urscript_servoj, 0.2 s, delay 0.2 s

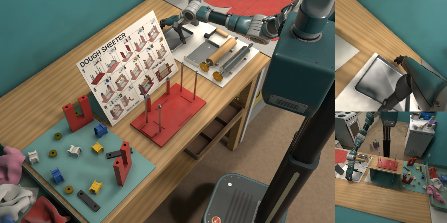R joints 26 35 -11 59 30 -48 10, 617 -434 29, 0 0 -100, 96 -28 0, 96, tips 15 -30 112, 21 122 113, 4 123 114, -12 124 111, -29 120 90. Torso joints 840. Base. Camera 84 819 1220, 24 -55 -80, -91 -41 0
servoj([0.4463, 0.6082, -0.1996, 1.0364, 0.5272, -0.8300, 0.1801])
rq_move(0)
set_thumb([0.015, -0.030, 0.112])
set_index([0.021, 0.122, 0.113])
set_middle([0.004, 0.123, 0.114])
set_ring([-0.012, 0.124, 0.111])
set_little([-0.029, 0.120, 0.090])
set_torso([0.840])
set_base([0.000, 0.000, 0.0000])

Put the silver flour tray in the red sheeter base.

servoj([0.4553, 0.5919, -0.2040, 0.9923, 0.5176, -0.7997, 0.1774])
set_middle([0.004, 0.124, 0.114])
set_ring([-0.013, 0.124, 0.110])
set_little([-0.029, 0.121, 0.090])
